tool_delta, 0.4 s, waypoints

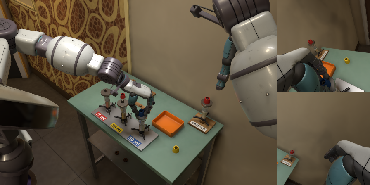R 260 389 550, 0 100 0, 75 0 66, 119, tips 21 -13 152, 30 130 154, 6 130 155. L -4 761 795, 1 100 -2, -98 1 -18, 19, tips 22 -36 154, 34 -75 155, 9 -76 154. Base. Camera 934, -1 63 77, 100 2 0

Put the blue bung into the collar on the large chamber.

R500500500t500500500 L500500498500500500503t500502500i500499500m500498500 B500500500
